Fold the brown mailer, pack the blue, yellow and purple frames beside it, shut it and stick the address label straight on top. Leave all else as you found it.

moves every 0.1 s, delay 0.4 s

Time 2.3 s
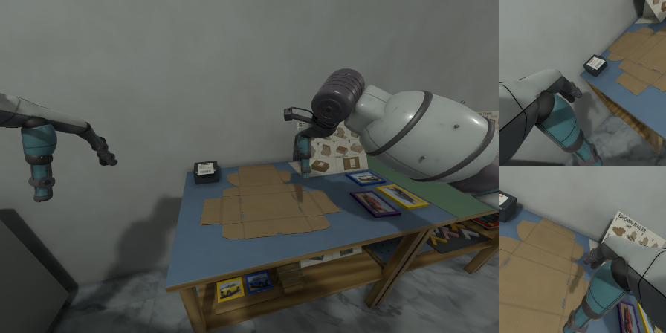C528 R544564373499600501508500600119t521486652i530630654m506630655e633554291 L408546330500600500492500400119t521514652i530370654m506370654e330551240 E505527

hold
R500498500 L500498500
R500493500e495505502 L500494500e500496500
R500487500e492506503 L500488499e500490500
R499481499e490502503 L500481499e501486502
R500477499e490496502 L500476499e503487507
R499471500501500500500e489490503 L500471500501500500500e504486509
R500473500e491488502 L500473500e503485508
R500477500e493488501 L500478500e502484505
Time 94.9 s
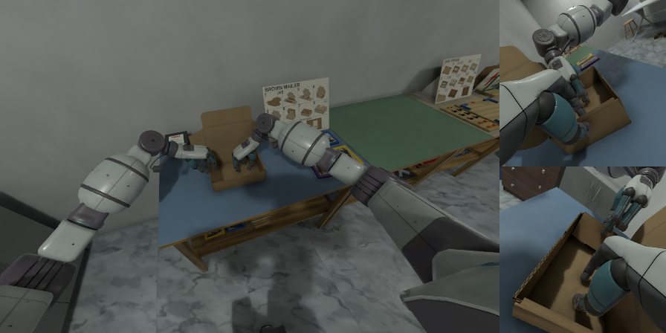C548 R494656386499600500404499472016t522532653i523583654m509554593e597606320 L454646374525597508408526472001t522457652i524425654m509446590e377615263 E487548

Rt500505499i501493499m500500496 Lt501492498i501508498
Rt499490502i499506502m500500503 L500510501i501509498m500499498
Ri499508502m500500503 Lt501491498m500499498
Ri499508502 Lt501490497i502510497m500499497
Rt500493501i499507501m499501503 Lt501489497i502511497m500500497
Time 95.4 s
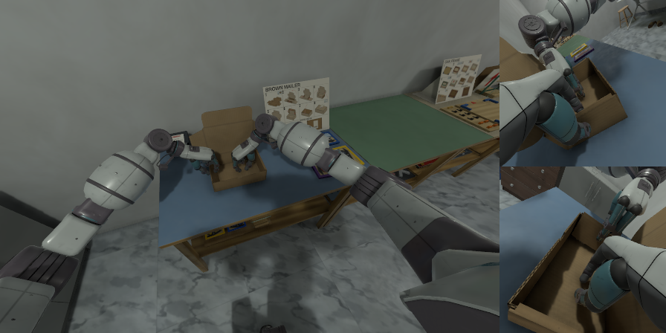C548 R493656386498600500404499473001t523544651i524577653m509554587e597607320 L455649374519598506406520472002t522458652i524424654m509446585e378614265 E487548

R502512500i499507501 L501509502499500500500t501487497i502512497m500500499
Rt500493501 L500509502499500499500t501487496i502512496m500500501
Ri499507502m500500501 L500508501500500497500t501486496i502513496m500500502
Rt499493501i499508502 L500509501501500494500t501485495i502514495
L499508501502500492500t501485495i502515495
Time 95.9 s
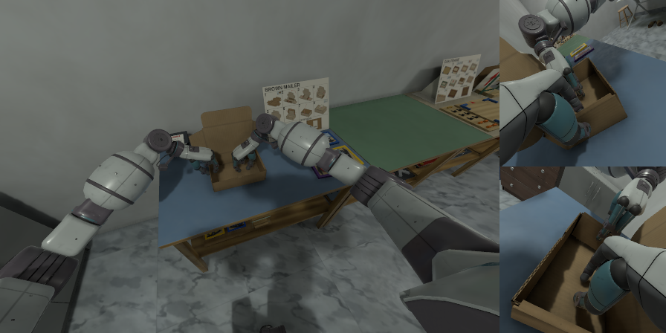C548 R493656386499600500404499473011t522536652i523581654m508554592e597606320 L455649374518598506406520472002t522458652i524425654m509445581e378614265 E487548

Rt499494501i499508502 L499508501502500491500t502484495i503516495
L499507502502500491500
Ri499509502 L499507502502500491500t502483495i503519494
Rt500496501 L500507502502500493500i503520493
Rt500497501 L500507502501500495500t502482494i503521492m500500499
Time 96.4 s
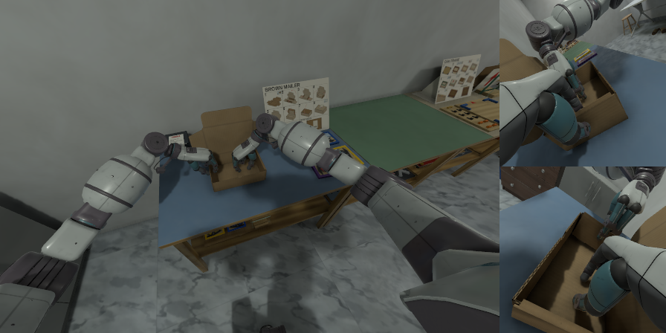C548 R494656386499600500404499472015t521532653i523582654m508554593e597606320 L455649374528596509409530472001t522457652i524425654m509445583e378617262 E487548

Ri499510502 L501507502500501499500t502482494i503523491
Rt500498501 L502508502499501503500t502481494
L503509503498500507500t502481493i504525490m500500499
L504510503497500509500
Ri499510502 L504512503496500510500t503479493i505526490m500500499
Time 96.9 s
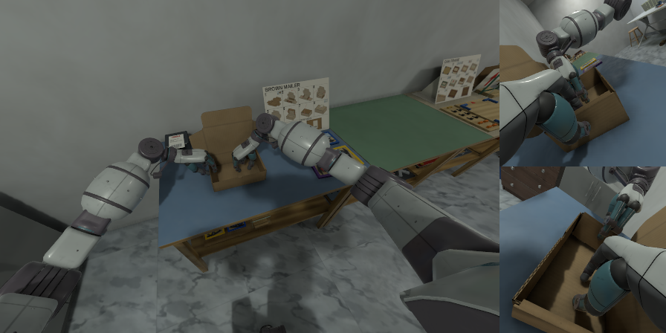C548 R494656386499600500404499472016t521531653i523582655m508554593e597606320 L454649374537592511412539473000t522455651i524424655m509445582e380620259 E487548

Rt500498501 L504513503496500511500
Ri499511502 L504514503496500509500t502476491i504525489m500500499
Rt500498500 L504515502497500507500
Rt500498500 Lt502475490i503525489m500500499
hold
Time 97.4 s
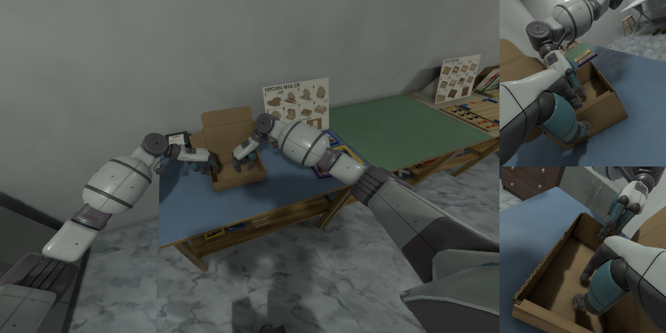C548 R494656386499600500404499472016t521532654i523582655m508554593e597606320 L454649374523597508407524472000t523455651i526426654m509445581e378616264 E487548

Rt500499500i498512501 Lt502474489i503527488m500499499
hold
hold
hold
hold
